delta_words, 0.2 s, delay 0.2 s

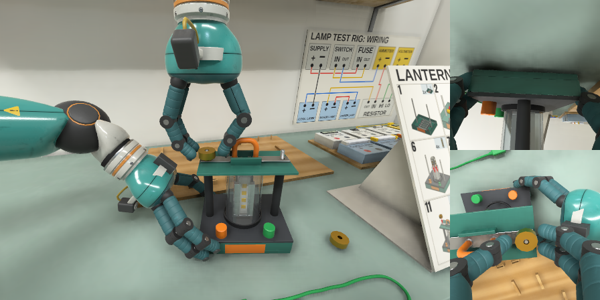R -25 100 239, 0 100 0, -100 0 5, 28, tips 0 -23 145, 12 22 147, -12 22 146. L -29 235 240, 72 69 1, -1 0 100, 103, tips 0 60 146, 12 -60 147, -12 -60 147. Base. Head -16 24. Camera 1079, 0 41 91, 100 0 0

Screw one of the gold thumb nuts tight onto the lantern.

R away 2 ccw 56 open 1t500500500i500500500m500499500 L right 0 tipaway 0 close 15t500463499i500532500m500532500 E500500
